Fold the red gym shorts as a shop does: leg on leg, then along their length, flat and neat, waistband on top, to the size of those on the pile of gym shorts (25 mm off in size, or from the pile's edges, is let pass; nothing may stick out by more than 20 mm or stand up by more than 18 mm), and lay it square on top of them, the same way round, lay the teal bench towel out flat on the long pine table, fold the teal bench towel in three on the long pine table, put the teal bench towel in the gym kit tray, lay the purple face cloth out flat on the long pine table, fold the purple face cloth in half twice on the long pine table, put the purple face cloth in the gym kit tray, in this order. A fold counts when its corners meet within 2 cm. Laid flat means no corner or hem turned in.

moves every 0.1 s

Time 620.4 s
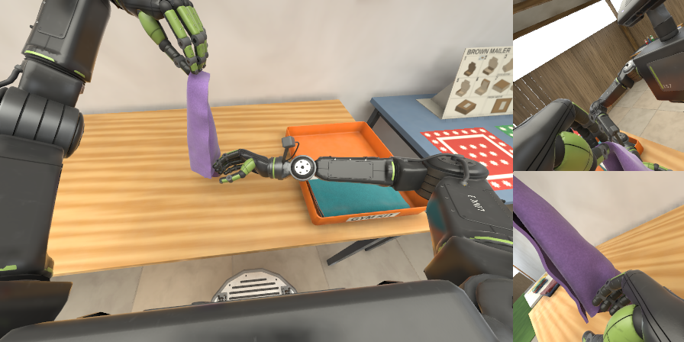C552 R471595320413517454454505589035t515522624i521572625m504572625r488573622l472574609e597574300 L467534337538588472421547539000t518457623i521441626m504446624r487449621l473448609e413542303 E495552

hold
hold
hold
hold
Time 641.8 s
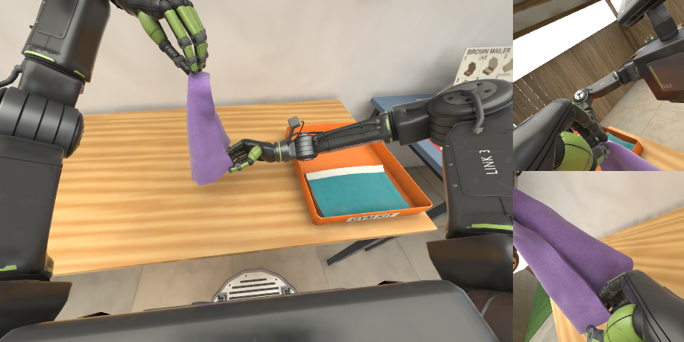C552 R477593325425517436436506576022t515529624i521565625m504566625r488565622l473567609e585543311 L467534337539588472421547539000t518457623i521441626m504446624r487449621l473448609e413542302 E495552

Rt500501500m500496500r500499500l500499500
Rt500504500m500499500r500496500l500496500
Rt500499501m500498500r500501500l500501500
Rt500504499i500497499r500496500l500496500
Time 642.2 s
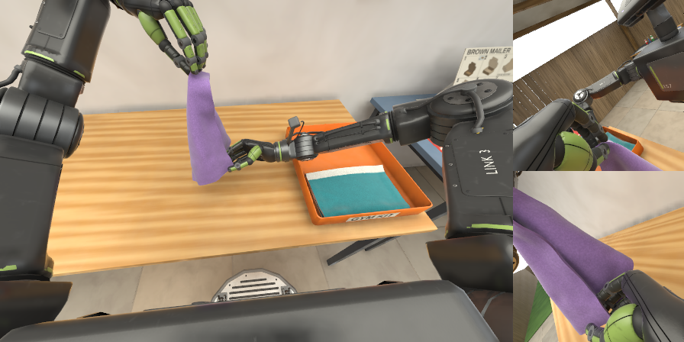C552 R477593325425517436436505576017t515532624i521563625m504564625r488563622l472564609e585543311 L467534337539588472421547539000t518457623i521441626m504446624r487449621l473448609e413542302 E495552

Rt500501500i500498500m500497500r500499500l500499500
Rt500504499i500498500m500499500r500496500l500496500
Rt501509498i500496499m500498499
Rt500501500i500499500m500499500r500497500l500497500
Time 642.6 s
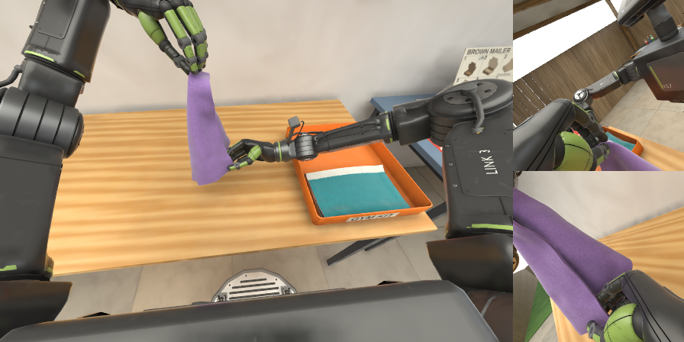C552 R477593325425517436436505576008t516538623i521559625m504562625r488559622l472561609e585543311 L467534337539588472421547539000t518457623i521441626m504446624r487449621l473448609e413542302 E495552

Rt500504499i500497499m500498500r500498500l500498500
Rt499496501i500502500m500501500
Rt500505498i500497499m500499499r500499500
Rt501512496i499494498m500497499
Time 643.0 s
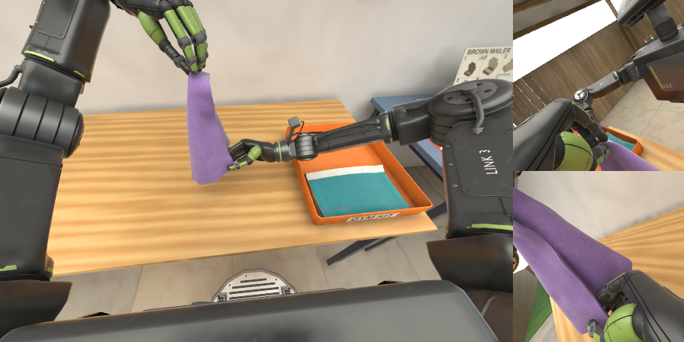C552 R477593325425517436436505576006t515539622i521558624m504561624r488557622l472559609e585543311 L467534337539588472421547539000t518457623i521441626m504446624r487449621l473448609e413542302 E495552

Rt502515495i499492498m500496499
hold
Rt502511496i500493498m500498499r500499500l500499500
Ri500492498m500498500r500498500l500498500
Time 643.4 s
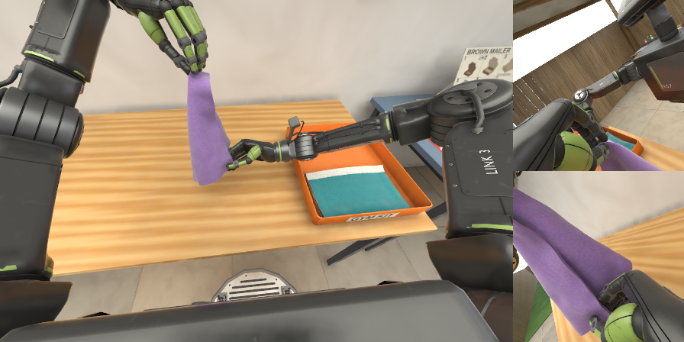C552 R477593325425517436436505576000t516544621i521558624m504558623r488557622l472559609e585543311 L467534337539588472421547539000t518457623i521441626m504446624r487449621l473448609e413542302 E495552

hold
Rt501511496m500498500
Ri499491497m500498499r500499500l500499500
Rt501512495m500497499r500499500l500499500
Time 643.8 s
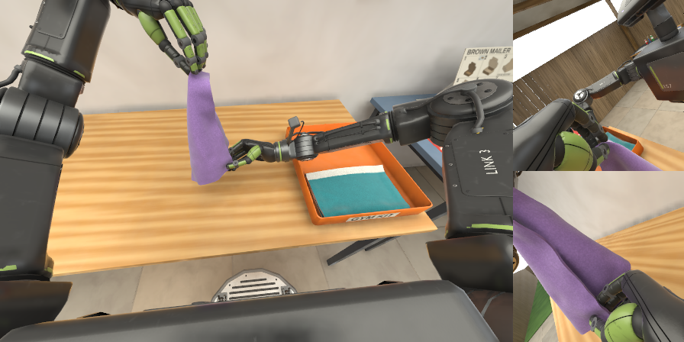C552 R477593325425517436436505576000t515544622i521557625m504557624r488555622l472557609e585543311 L467534337539588472421547539000t518457623i521441626m504446624r487449621l473448609e413542302 E495552

Ri499490497r500498500l500498500
hold
Rt502512495
Rt502513495
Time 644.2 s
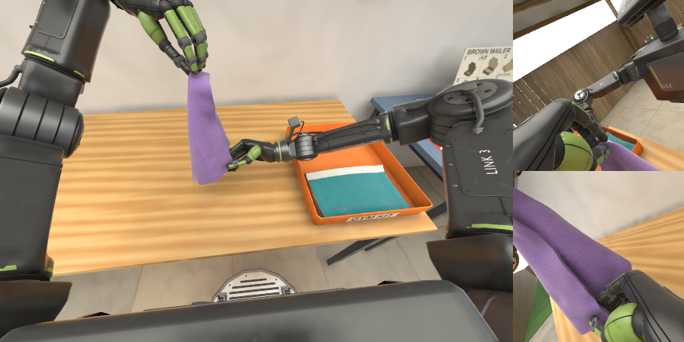C552 R477593325425517436436505576000t515543622i520557625m504556624r488553622l472555609e585543311 L467534337539588472421547539000t518457623i521441626m504446624r487449621l473448609e413542302 E495552

Ri500490496
Rm500497499
Rr500499500l500499500
R501498498501500499500 L500499498500499500500
R504497498502501498500e508500496 L499500498500496501500
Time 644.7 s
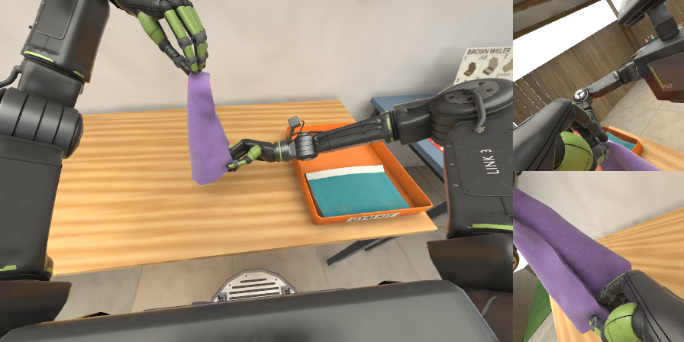C552 R477593324425518436436505576000t516544622i521557625m504556624r488552622l472554609e585543310 L467534336539588472420547537000t518457623i521441626m504446624r487449621l473448609e412543302 E495552

R506496498504503497500m501497499e512501494 L498500499500493501500
R507495499504504496500i499489496e513499493 L498500499500491500500
R508493499505504496500e514497492 L497499499500490500500
R509494499505504496500 L496500499500490500500
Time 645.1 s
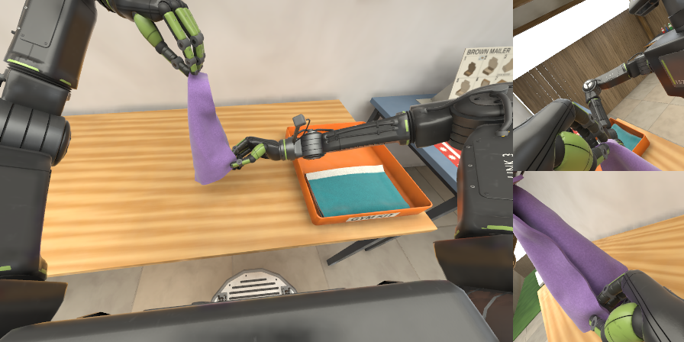C552 R480592325423527442441503580000t516544622i521557625m504556624r488552622l472554609e591542307 L466535337541588477415546526000t518457623i521441626m504446624r487449621l473448609e406545300 E495552

R509494499505504495500 L497500499501490500500
R509493499506504495500 L497500499501489501500
R509492499506504495500 L496500498500488501500
R510491498506504495500 L496500498500487500500
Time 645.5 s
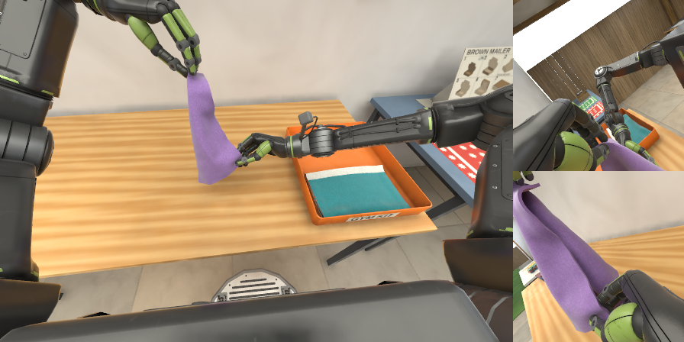C552 R484589325422537449446501584000t516544622i521557625m504556624r488552622l472554609e597539303 L464536337543589485412545512000t518457623i521441626m504446624r487449621l473448609e399547296 E495552

R510491498507505494500 L496501498500487500500e481504487
R510491499507505494500 L496501498500487501500e482502487
R510490499507505494500 L496501498500486501500e482502486
R511489499507505494500 L496501498500486501500
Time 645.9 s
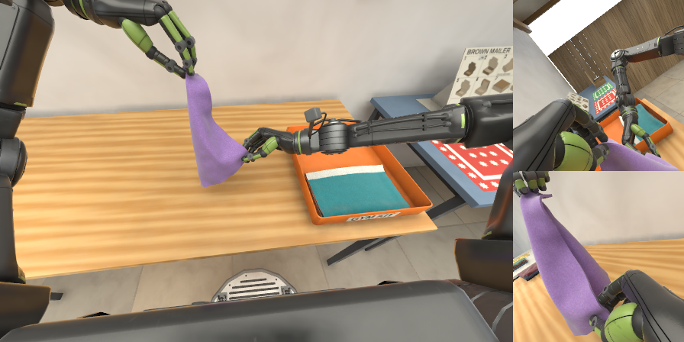C552 R489586326422549460452496588000t516544622i521557625m504556624r488552622l472554609e602536298 L463536337545589494410544494000t517457623i521441626m504446624r487449621l473448609e391548290 E495552

R511489499507505494500 L495502498500486500500
R510489499507505493500 L495501497501485500500
R510488500507506492500 L494501497500484501500
R511487500507506492500 L494502497500483501500
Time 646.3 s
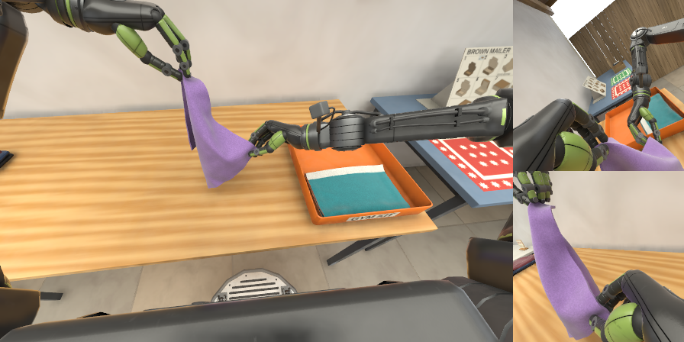C552 R493582327425560473460491591000t516544622i521557625m504556625r488552622l472554609e607531293 L460537337544590504414543473000t517457623i521441626m504445624r487450621l473448609e384549284 E495552

R511487501506506491500 L494502497500483501500
R511487502506506491500 L494503496499483501500
R510486503507506491500e501483490 L494502496499483501500
R510485503507505491500e501485490 L494503496500483501500
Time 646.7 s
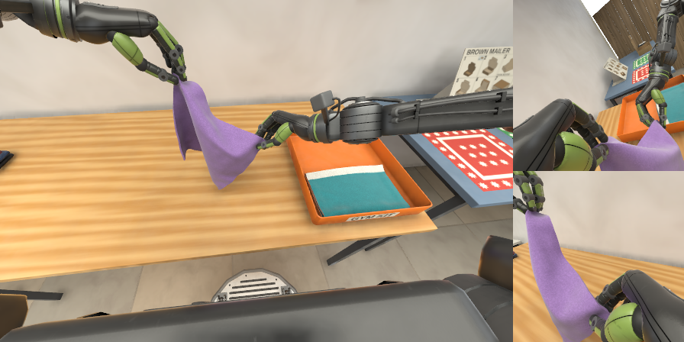C552 R499577329432572486467487593000t516544622i521557625m504556625r488552622l472554609e608523288 L458539337540591514423542452000t516457623i521442626m504445624r487450621l473448609e378549276 E495552

R510485503507505491500 L495503496500483501500
R509485503507506491500e500489492 L495504496499483501500
R507485503506506492500e500493495 L494503496500483501500
R505485502506506492500e499494497 L495503496500483501500
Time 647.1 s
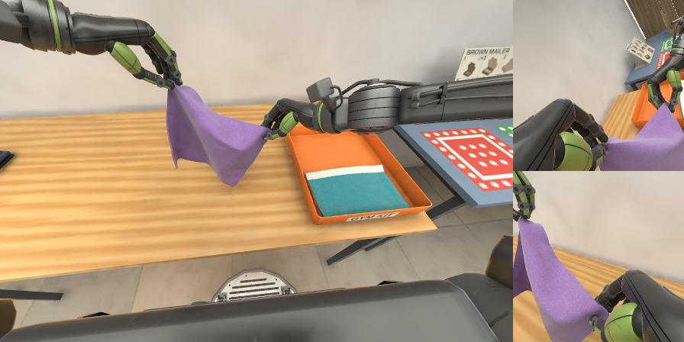C552 R502571331441581499473481594000t516544622i521557625m504556625r488552622l472554609e608519284 L455541336534591523437540434000t516457623i521442626m504445624r487450621l473448609e373547269 E495552

R504485502506506491500e496492499 L496503497499484501500
R503484501506506490500 L496504496499484501500
R502484501505505490500 L496504496499484501500
R502484501505505491500 L495504495499484501500
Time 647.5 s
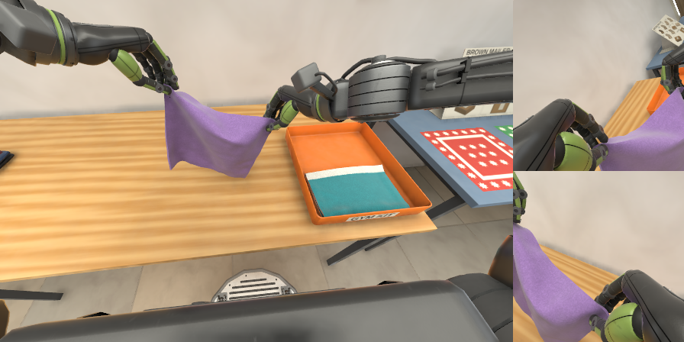C552 R504565333454588511478477595000t516544622i521557625m504556625r488552622l472554609e605513283 L453544335527592528454538420000t515457623i521442626m504445625r487450621l473448609e372545266 E495552

R502484501505505491500 L496504495499484500500e499493496
R501485501505505491500 L497503494499485500500
R501485501505505491500 L498503494499485500500
R501485501504505492500 L498504495499486501500
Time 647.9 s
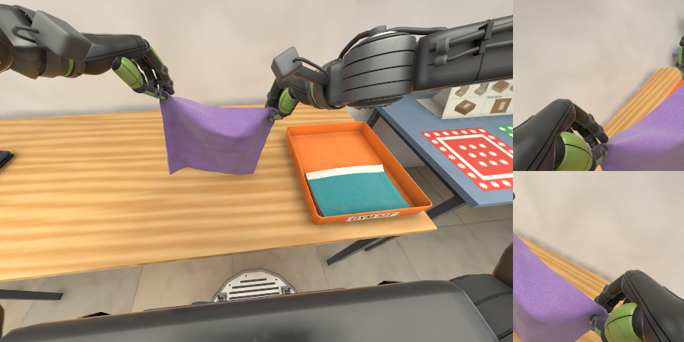C552 R505559334467592520481472594000t516544622i521557625m504556625r488552622l472554609e600504281 L451546333520593532473537411000t515457623i521442626m504445625r487450621l473448609e372542265 E495552

R501485501504505492500e488486498 L498504495499487501500
R501486500504505493500e489490500 L498504495499487500500
R500487500504504493500e489491500 L498503495499488500500
R500487500504504493500e488489499 L499503494499489501500
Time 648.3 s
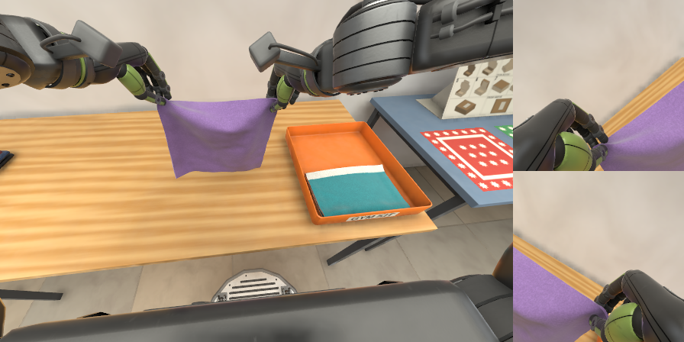C552 R506553335478594528485469594000t516544622i521557625m504556625r488552622l472554609e595499281 L449548332513593534490535407000t515457623i521442626m504445625r487450621l473448609e373540267 E495552

R500487500503504494500e488487497 L499503495499490501500
R500488499503503495500 L499503495499491500500
R500491499503503495500 L500502496499492500500
R500494499
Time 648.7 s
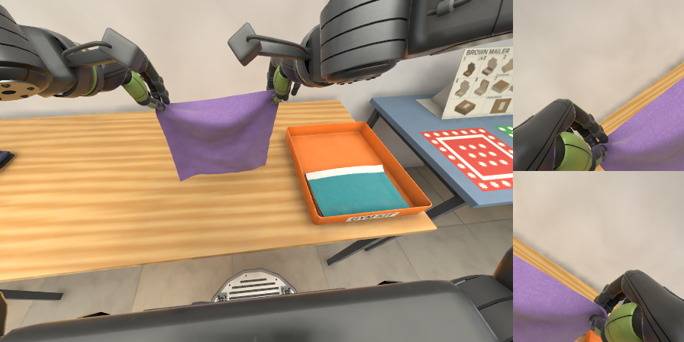C552 R506550336487594533487466593000t516544622i521557625m504556625r488552622l472554609e590495280 L449550330508594534502534406000t515457623i521443626m504444625r487450621l473448609e375538270 E495552

hold
hold
hold
hold
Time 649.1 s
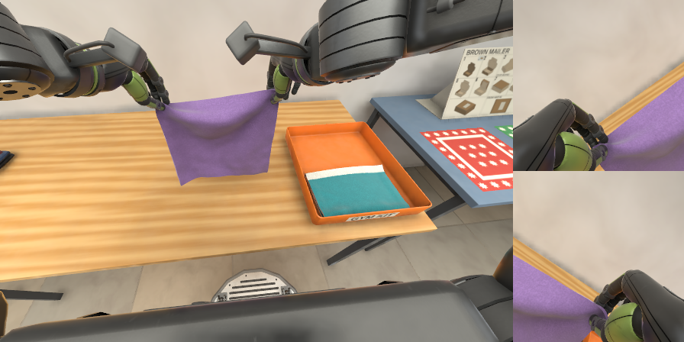C552 R506549336487594533487466593000t516544622i521557625m504556625r488552622l472554609e589494279 L449550330508594534502534406000t515457623i521443626m504444625r487450621l473448609e375538270 E495552

hold
R502500499 L501499499
hold
hold
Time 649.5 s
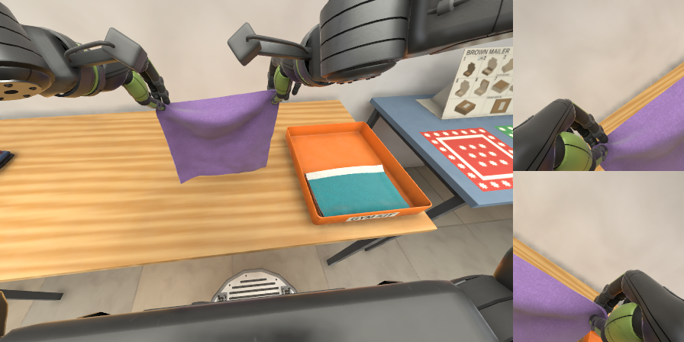C552 R506550336487594533487466593000t516544622i521557625m504556625r488552622l472554609e590495279 L449550330508594534502534406000t515457623i521443626m504444625r487450621l473448609e375538270 E495552

hold
hold
hold
hold
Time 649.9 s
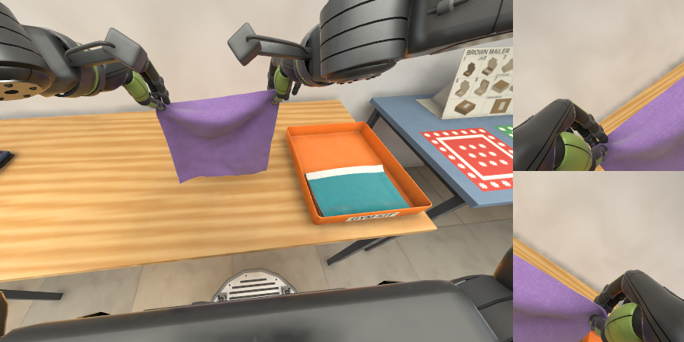C552 R506550336487594533487466593000t516544622i521557625m504556625r488552622l472554609e590495279 L449550330508594534502534406000t515457623i521443626m504444625r487450621l473448609e375538270 E495552

hold
hold
hold
hold
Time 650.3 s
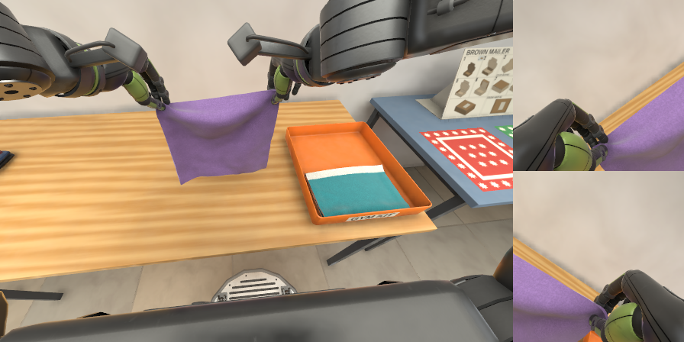C552 R506550336487594533487466593000t516544622i521557625m504556625r488552622l472554609e590495279 L449550330508594534502534406000t515457623i521443626m504444625r487450621l473448609e375538270 E495552

hold
hold
hold
hold
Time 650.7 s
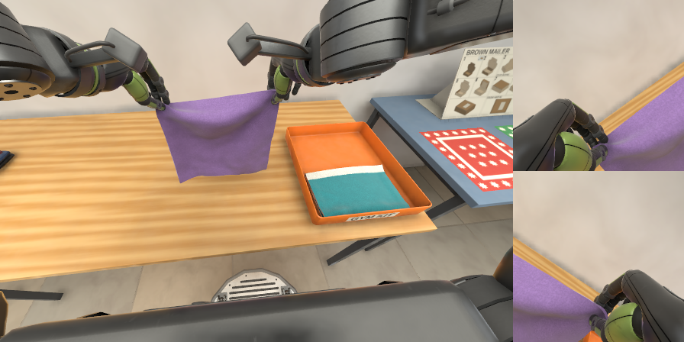C552 R506550336487594533487466593000t516544622i521557625m504556625r488552622l472554609e590495279 L449550330508594534502534406000t515457623i521443626m504444625r487450621l473448609e375538270 E495552

hold
hold
hold
hold
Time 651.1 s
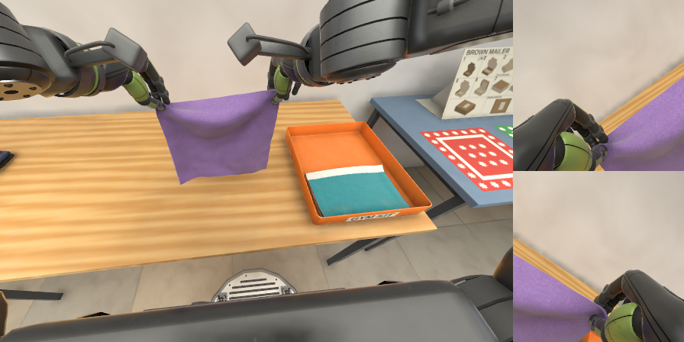C552 R506550336487594533487466593000t516544622i521557625m504556625r488552622l472554609e590495279 L449550330508594534502534406000t515457623i521443626m504444625r487450621l473448609e375538270 E495552

hold
hold
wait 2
R500499496499500500500 L501499497
R500499494498500500500 L502499494498500500500
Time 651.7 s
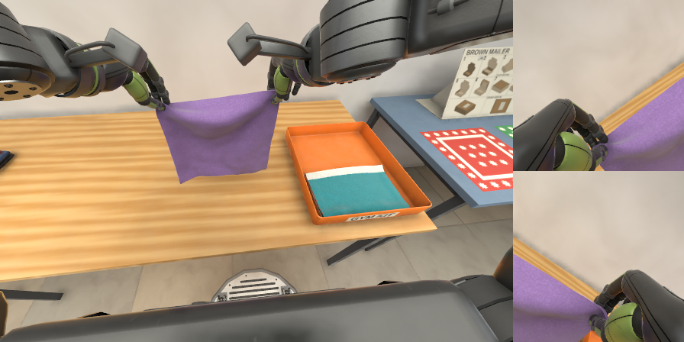C552 R506550336487594532487466593000t516544622i521557625m504556625r488552622l472554609e590495279 L449550330508594534502534406000t515457623i521443626m504444625r487450621l473448609e375538270 E495552

R501498493497500500500 L502498493497500500500
R501499493497500500500 L501498493497500500500
R501499493497500500500 L501500493497500500500
R500500492496499499500 L501501492496500500500
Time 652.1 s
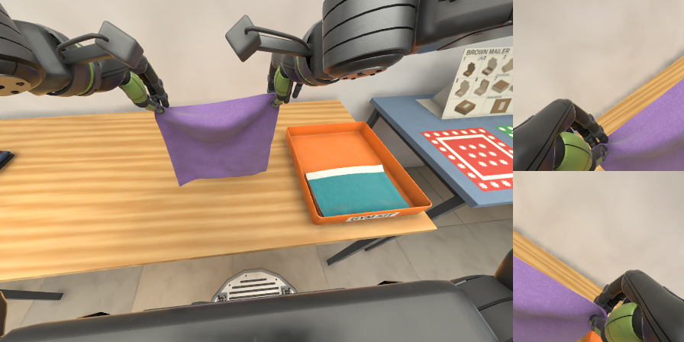C552 R506550333487595528487471595000t516544622i521557625m504556625r488552622l472554609e590494279 L449550327508595529502529404000t515457623i521443626m504444625r487450621l473448609e375537270 E495552

R500500492496500499500 L501500492496500500500
R501501492496500500500 L501500492496500500500
R501501492496500500500 L501501492496500500500
R501502492496500499500 L502502492496500500500
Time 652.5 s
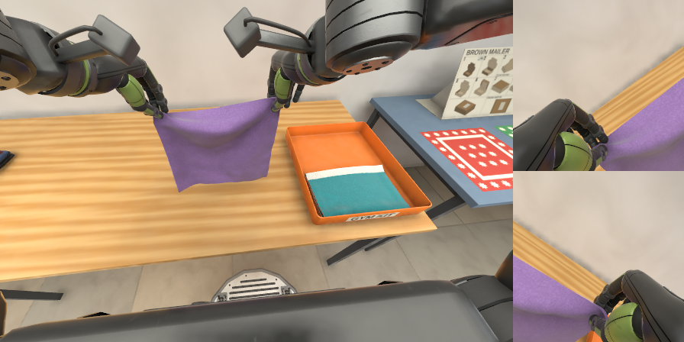C552 R506551330488597522486477596000t516544622i521557625m504556625r488552622l472554609e590494278 L449551324508597524502524403000t515457623i521443626m504444625r487450621l473448609e376537270 E495552

R501502492496500499500 L502502492496500500500
R500503491496500500500 L501503492495500500500
R501503491495500500500 L501503491495500500500
R501504491495500499500e499499498 L501503491495500500500
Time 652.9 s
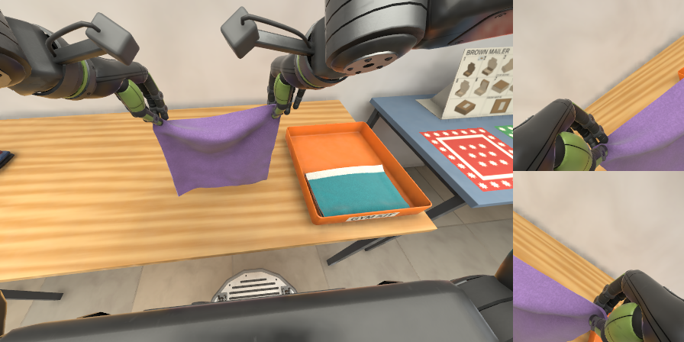C552 R506552326489598516486483598000t516544622i521557625m504556625r488552622l472554609e590494278 L450552321508598517502517401000t515458623i521443626m504444625r487450621l473448609e376536270 E495552

R501505491496500499500e499498498 L502505491496500500500
R501506491496500499500e499499500 L502507491496500500500
R501509491496500500500e500501502 L501509490496500500500
R501512491496500500500e500501503 L501511491496500500500
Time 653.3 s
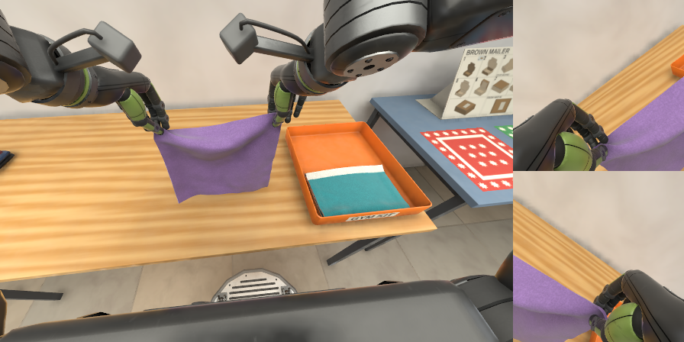C552 R506556323490599510486489598000t516544622i521557625m504556624r488552622l472554609e590494278 L450555317509599511502511401000t515458623i521443626m504444625r487450621l473448609e376537270 E495552

R501513492496500500500e499502503 L501513492496500500500
R501512493496500499500 L501513494496500500500
R501512497 L501511497498500500500
R500510501500500500500 L501510501
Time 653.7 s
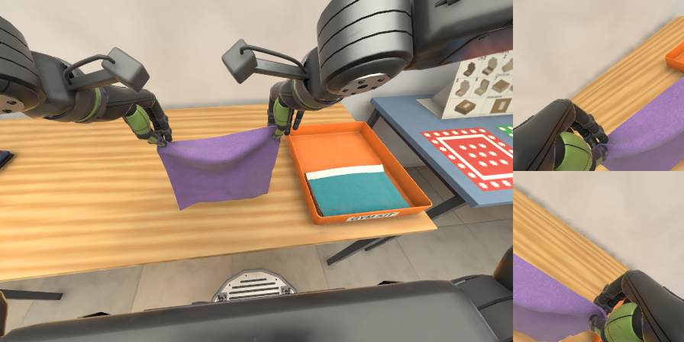C552 R507561320491599504486494599000t516544622i521557625m504556624r488552622l472554609e589495280 L450561315509599506502506400000t515458623i521443626m504444625r487450621l473448609e375538270 E495552

R500510506502500501500 L500510506502500500500
R500509510503500501500 L499509510503500500500
R500509511503500500500 L499508511503500501500e498504499
R500508511503500500500 L500508511503500501500e499503500
